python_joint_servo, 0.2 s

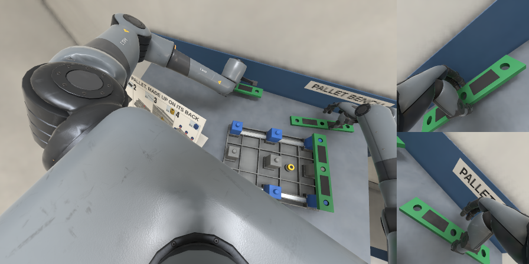R joints 42 38 -43 58 65 -42 -14, 712 -271 62, 0 -1 -100, 88 47 0, 65, tips 16 6 124, 27 87 125, 6 87 124, -13 40 67. L joints 54 52 -89 93 24 -57 101, 618 188 63, 0 0 -100, -96 -29 0, 42, tips 16 -17 124, 26 -76 125, 6 -76 125, -13 -41 58. Torso joints 778. Base. Head 36 68. Camera 97 33 687, 30 22 -93, 59 -81 0
right.servo_j([0.739, 0.656, -0.745, 1.012, 1.134, -0.742, -0.244])
right.gripper.move(0.065)
right.move_thumb(0.016, 0.006, 0.124)
right.move_index(0.027, 0.087, 0.125)
right.move_middle(0.006, 0.087, 0.124)
right.move_ring(-0.013, 0.040, 0.067)
left.servo_j([0.951, 0.912, -1.554, 1.630, 0.414, -0.992, 1.759])
left.gripper.move(0.042)
left.move_thumb(0.016, -0.017, 0.124)
left.move_index(0.026, -0.076, 0.125)
left.move_middle(0.006, -0.076, 0.125)
left.move_ring(-0.013, -0.041, 0.058)
torso.move(0.778)
base.move(0.000, 0.000, 0.000)
head.move(0.629, 1.186)

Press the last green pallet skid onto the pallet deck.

right.servo_j([0.737, 0.661, -0.744, 1.022, 1.132, -0.745, -0.238])
left.servo_j([1.015, 1.008, -1.546, 1.770, 0.473, -0.988, 1.663])
left.gripper.move(0.027)
left.move_thumb(0.020, -0.048, 0.115)
left.move_index(0.025, -0.060, 0.122)
left.move_middle(0.006, -0.060, 0.120)
left.move_ring(-0.013, -0.042, 0.057)
torso.move(0.776)
